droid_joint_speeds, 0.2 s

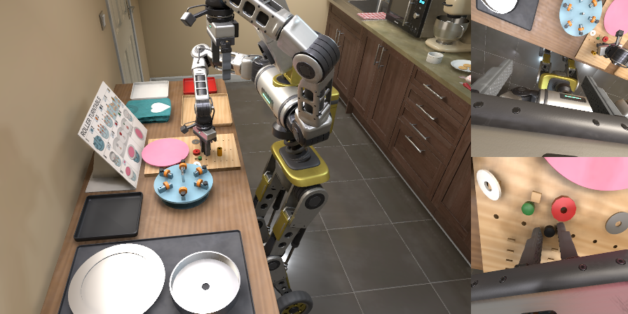R joints 92 51 -118 130 -107 69 -119, 307 -181 31, 0 0 -100, 36 -93 0, 24. L joints 167 24 -122 76 -27 115 -134, 307 152 548, 0 0 -100, 0 -100 0, 110. Torso joints 445. Base. Camera 506 1025 921, -21 -77 -60, -96 26 0

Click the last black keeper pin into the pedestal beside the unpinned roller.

[0.00, 0.00, 0.00, 0.00, 0.00, 0.00, 0.00, 1.00, 0.00, 0.00, 0.00, 0.00, 0.00, 0.00, 0.00, 0.00, 0.000, 0.000, 0.000, 0.00]
